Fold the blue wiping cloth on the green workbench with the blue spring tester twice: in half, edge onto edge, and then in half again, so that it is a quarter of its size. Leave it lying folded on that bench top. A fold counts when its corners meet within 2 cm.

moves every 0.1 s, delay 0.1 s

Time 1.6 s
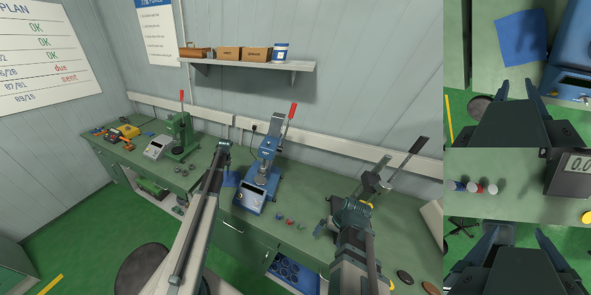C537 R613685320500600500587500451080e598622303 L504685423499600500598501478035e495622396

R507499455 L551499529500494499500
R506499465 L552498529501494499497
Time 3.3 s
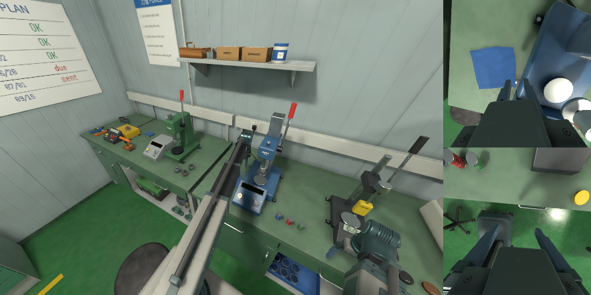C537 R616685302500600500587500451080e598622284 L535685441500600500599500489026e524622417

L494498501500503500500
L495498501
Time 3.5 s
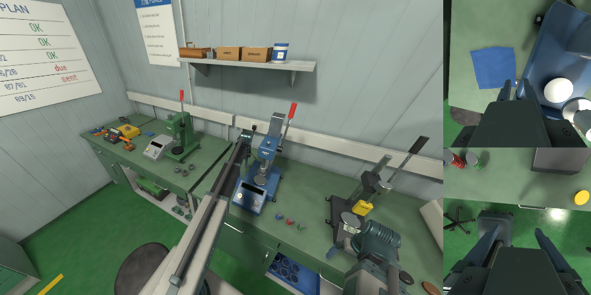C537 R616685302500600500587500451080e598622284 L534685441500600500599500488026e524622417

hold
hold
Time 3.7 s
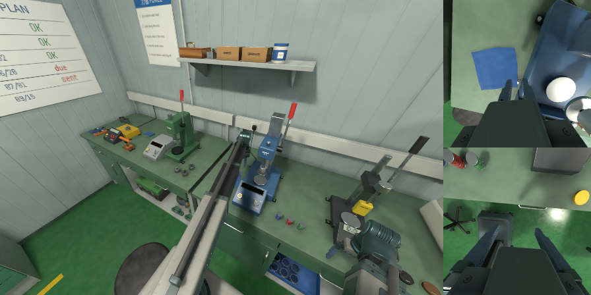C537 R616685302500600500587500451080e598622284 L533685441500600500599500487022e523622417

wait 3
R500501499 L500500499
R500506499e500507500 L500505499e499507499
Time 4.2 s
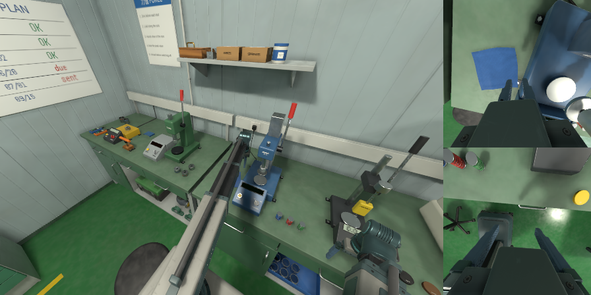C537 R616685302500600500587500451080e598622284 L533685441500600500599500487022e523622417

R500513499e500515500 L499513499e499515499
R499521500e500519500 L499520499e499519499
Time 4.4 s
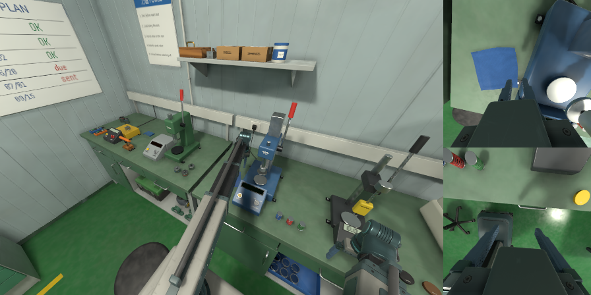C537 R616685302500600500587500451080e598622284 L533685441500600500599500487022e523622417

R499526500e500522500 L499526499e500522499
R500527499e500522500 L500527499e500522499
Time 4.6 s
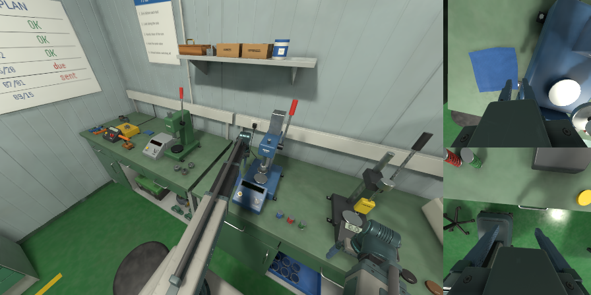C537 R616685302500600500587500451080e598622284 L533685441500600500599500487022e523622417

R500527499e500522499 L500526499e500522500
R499527499e500522500 L500526499e500522500
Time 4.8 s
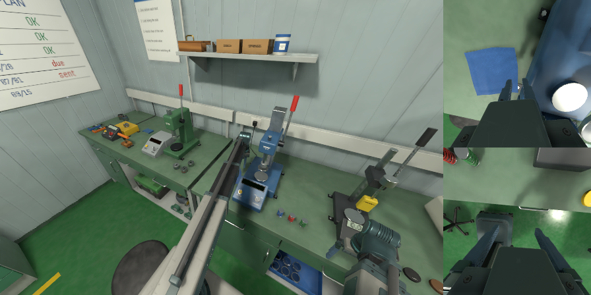C537 R616685302500600500587500451080e598622284 L533685441500600500599500487022e523622417

R499527499e500522500 L500527499e500522500
R500527499e500522500 L499526499e499522500
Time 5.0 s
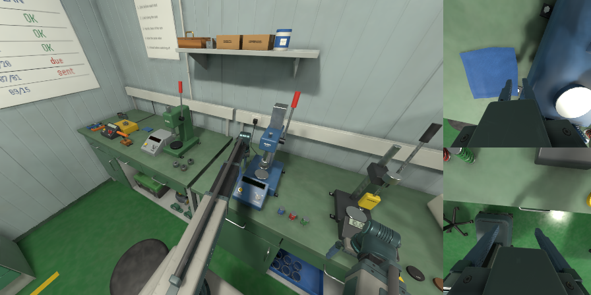C537 R616685302500600500587500451080e598622284 L533685441500600500599500487022e523622417

R500527499e500522500 L499526499e499522500
R500523499e500522500 L500523500e500522500
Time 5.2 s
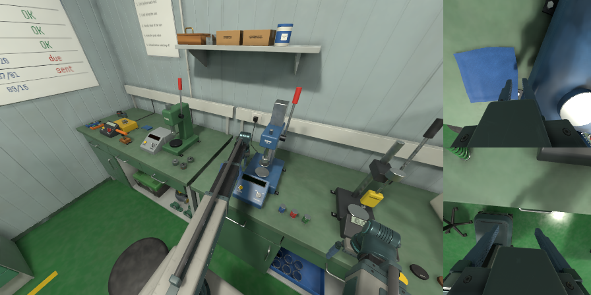C537 R616685302500600500587500451080e598622284 L533685441500600500599500487022e523622417

R499517499e500518500 L500516500e500518500
hold
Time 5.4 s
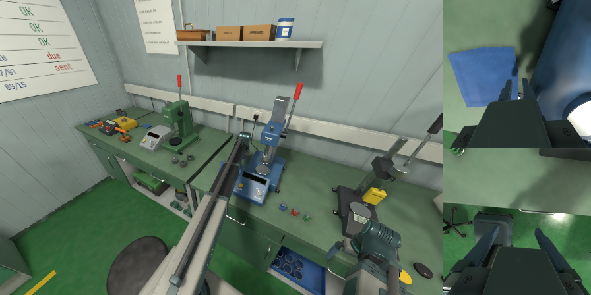C537 R616685302500600500587499451080e598622284 L533685441500600500599500487022e523622417

hold
hold
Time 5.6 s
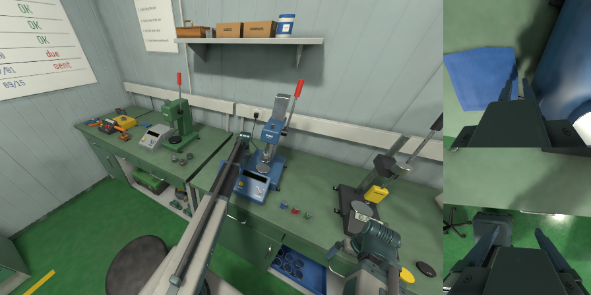C537 R616685302500600500587500451080e598622284 L533685441500600500599500487022e523622417

R500501500 L500501499
R500507500e500508500 L500506499e499508499
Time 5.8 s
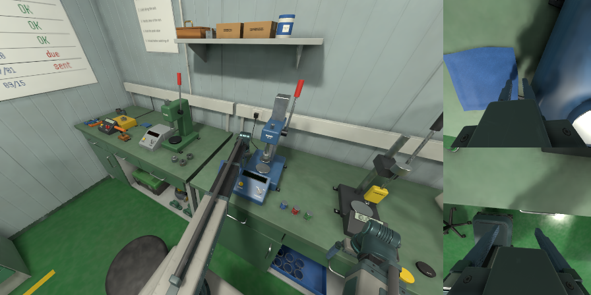C537 R616685302500600500587500451080e598622284 L533685441500600500599500487022e523622417

R500511499e500512500 L500511499e499512499
R500510499e500511499 L499509499e499511499
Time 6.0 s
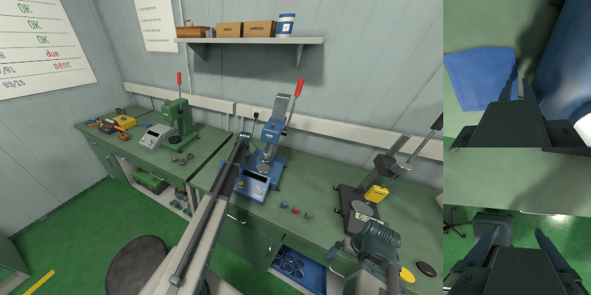C537 R616685302500600500587500451080e598622284 L533685441500600500599500487022e523622417

L499504499
hold
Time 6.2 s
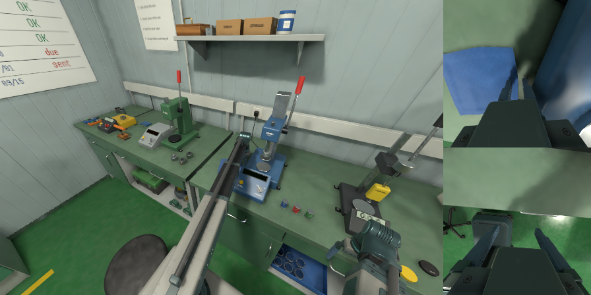C537 R616685302500600500587500451080e598622284 L533685441500600500599500487022e523622417

hold
L499499500500501499493
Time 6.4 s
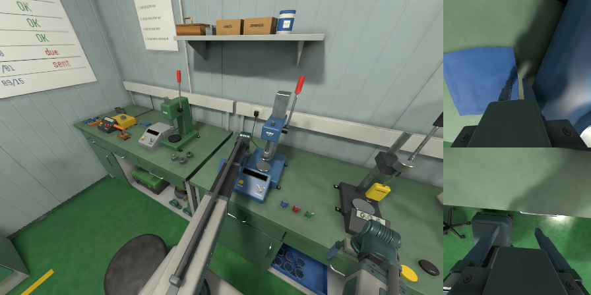C537 R616685302500600500587500451080e598622285 L533685442499600500599501487022e523622418

L499499500500501499487
L498499500
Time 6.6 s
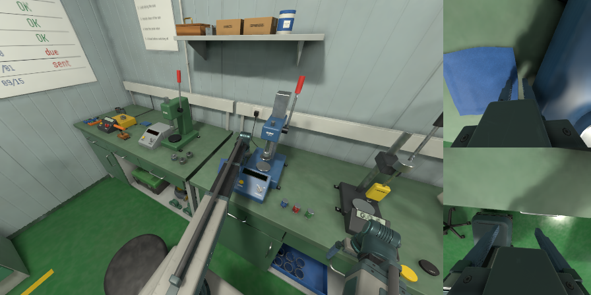C537 R616685302500600500587500451080e598622285 L533685442499600500599501486022e523622418

L497500500500500499478
L496499500
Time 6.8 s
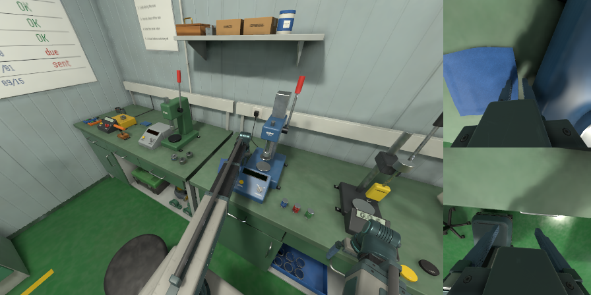C537 R616685302500600500587500451080e598622285 L533685442500600501599501486022e523622418

L498499500
L497500500
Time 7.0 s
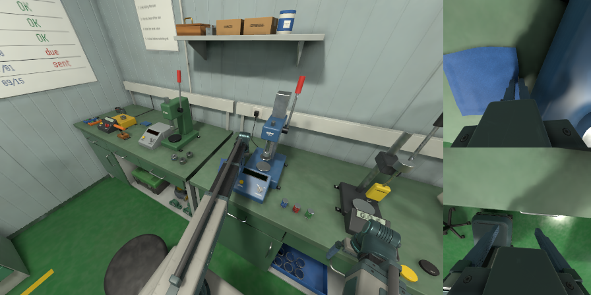C537 R616685302500600500587500451080e598622285 L532685442500600501599500486006e522622417

L496500500
L496500500
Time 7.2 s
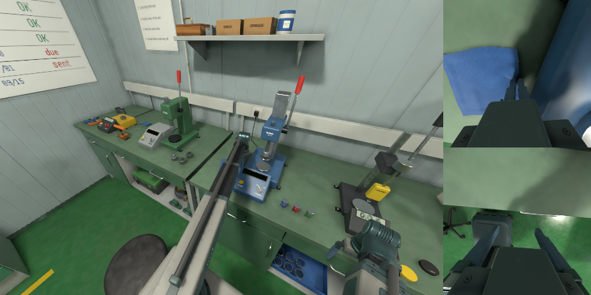C537 R616685302500600500587500451080e598622285 L532685442500600501599500486006e522622417

hold
hold
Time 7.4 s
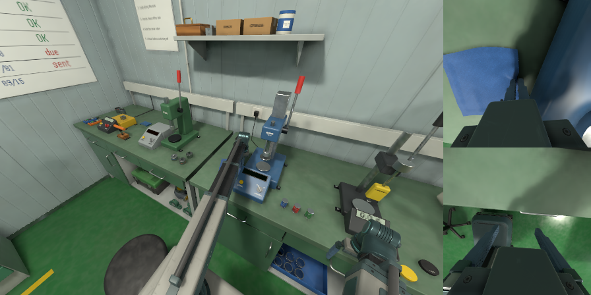C537 R616685302500600500587500451080e598622285 L532685442501600501599499486006e521622418

L496499500498499493500
L495498501497499486500
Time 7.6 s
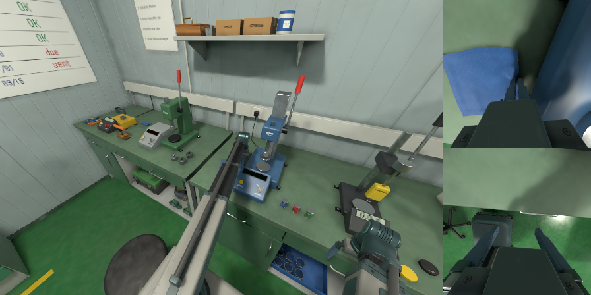C537 R616685302500600500587500451080e598622285 L532685442501600501599499486006e521622418

L493495501497500482500
L493492501498500482500
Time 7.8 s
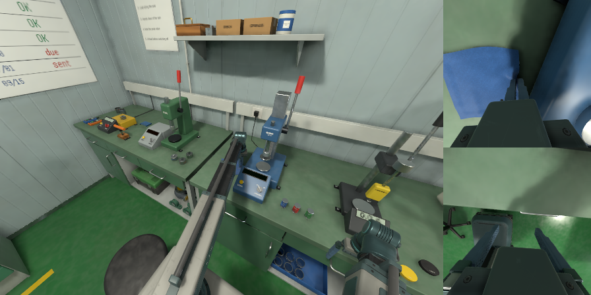C537 R616685302500600500587500451080e598622285 L531684442511599499598489486004e515622419

L492489500498500482500
L491486500498500483500
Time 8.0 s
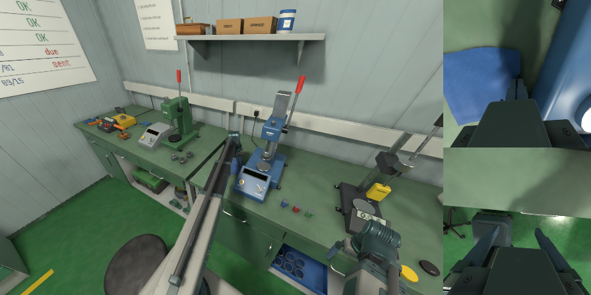C537 R616685302500600500587500451080e598622284 L530683442524597497596475487003e507622419

R499498499 L488485500498500485500
L485485500498500486500
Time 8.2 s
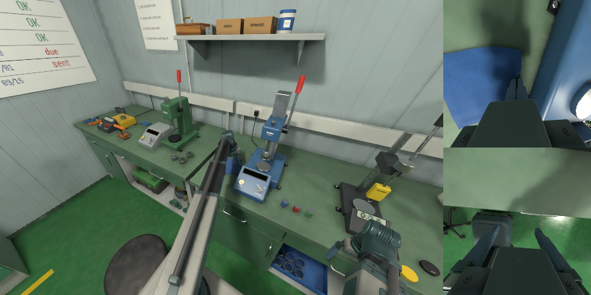C537 R616685302500600500587500451080e598622284 L528680442536593495592463487003e499622420

L481484501499500487500
L478485502499500488500
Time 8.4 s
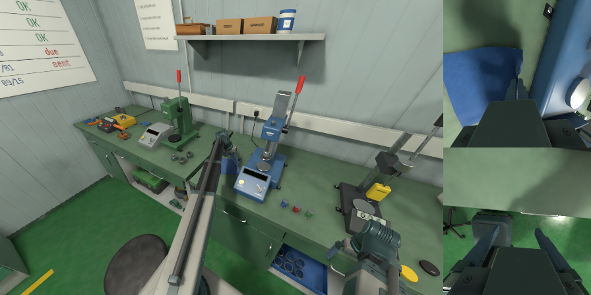C537 R616685302500600500587500451080e598622284 L525678442546589494588454488003e491622421

L475488502499500491500
L475491502499500494500
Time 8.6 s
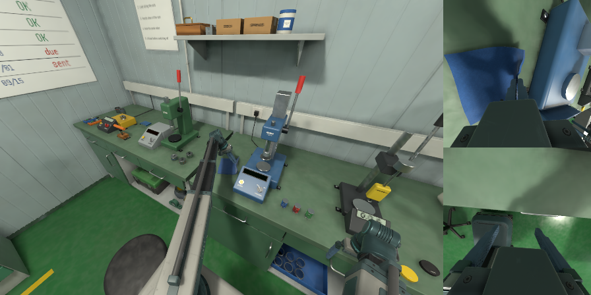C537 R616685302500600500587500451080e598622284 L520675443554584493583446488003e483622421

L475494502
L475498502
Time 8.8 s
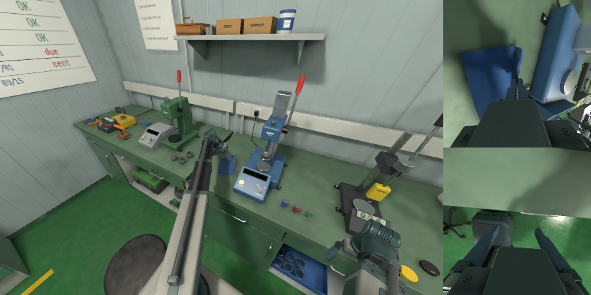C537 R616685302500600500587500451080e598622284 L514673444558581492580442489003e476622422

L477502501500500503500
L479505501501500506500
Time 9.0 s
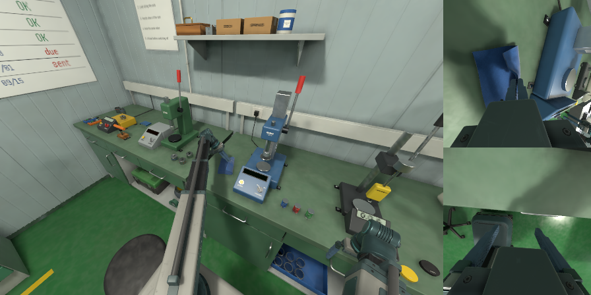C537 R616685302500600500587500451080e598622284 L509673444558581492580441489003e471622423

L481507501501500507500
L484506501501500507500
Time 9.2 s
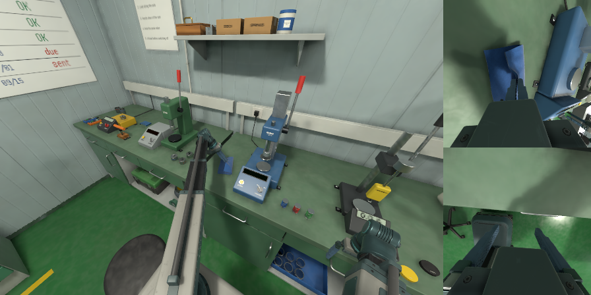C537 R616685302500600500587499451080e598622284 L504674445555583493582444489003e469622423

L490503501
hold
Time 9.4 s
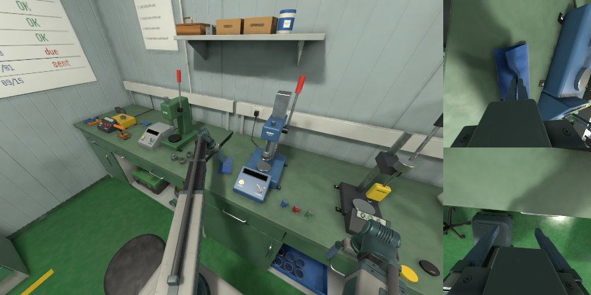C537 R616685302500600500587499451080e598622284 L501676445551586493585449488003e468622423

hold
hold
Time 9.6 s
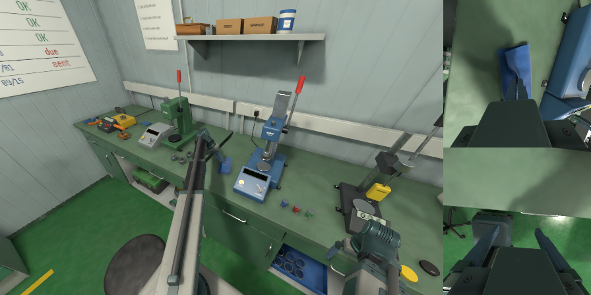C537 R616685302500600500587499451080e598622284 L500676446550586493586450488003e468622424

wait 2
L500498498
hold
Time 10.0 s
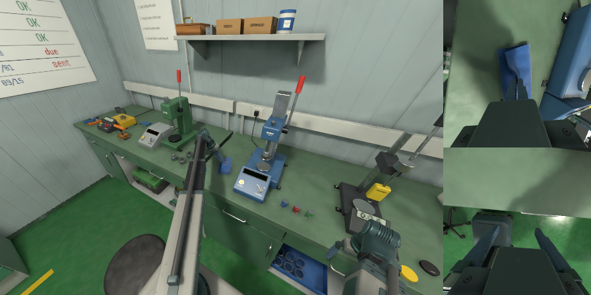C537 R616685302500600500587499451080e598622284 L500676445550586493586450488003e468622424

L500498498
hold
hold
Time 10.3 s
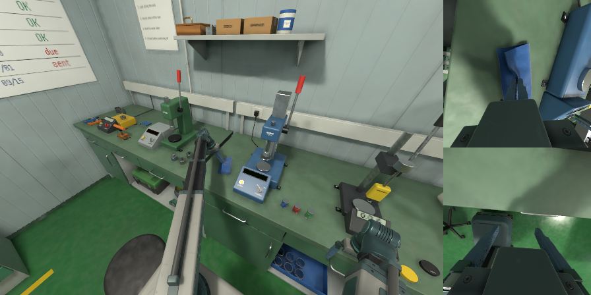C537 R616685302500600500587499451080e598622284 L500676445550586493586450488003e468622423

L494502500501500503500
L487505501501500506500
L485506501501500508500
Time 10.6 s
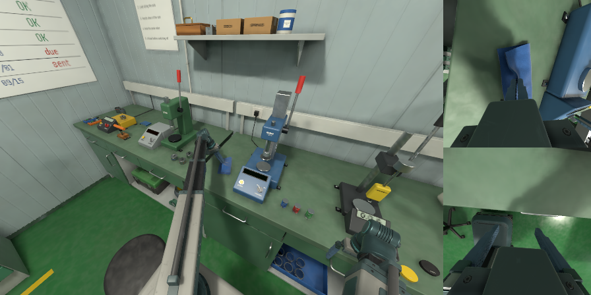C537 R616685302500600500587499451080e598622284 L499677445548587494586451488003e468622423

L487507500501500510500
L490508499501500512500
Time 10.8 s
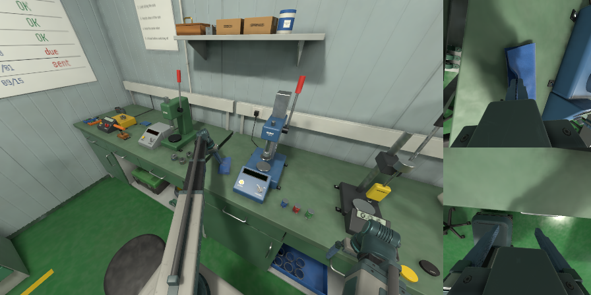C537 R616685302500600500587499451080e598622284 L496679446544590494589456488003e468622423

L493508499502500512516
L497505500502500508500
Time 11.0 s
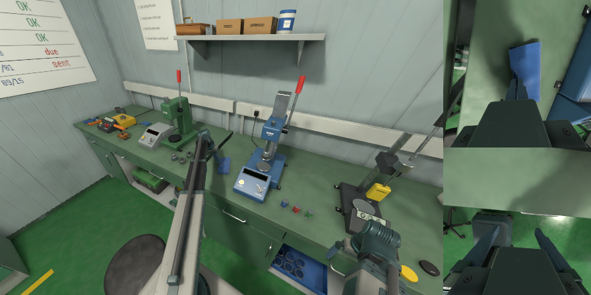C537 R616685302500600500587499451080e598622284 L494681446536593495592464487003e470622423

L499501500
L499499499
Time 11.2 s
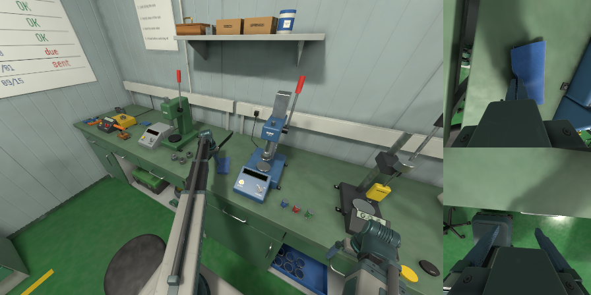C537 R616685302500600500587499451080e598622284 L493682446530595496595470487007e472622422

L498498499500500499511
L498497499499500497500
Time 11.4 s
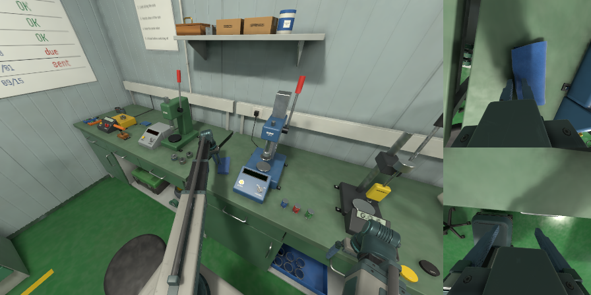C537 R616685302500600500587499451080e598622284 L493682446529596497595471487019e473622422

L497495499499500494504
L496492500499500491500
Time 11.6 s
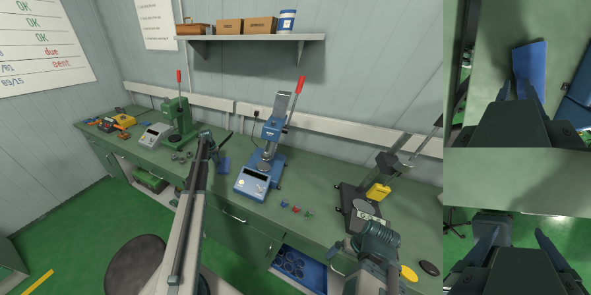C537 R616685302500600500587499451080e598622284 L492682446531595496594469487030e471622423

L496491500499500490500
L497493499499500493500
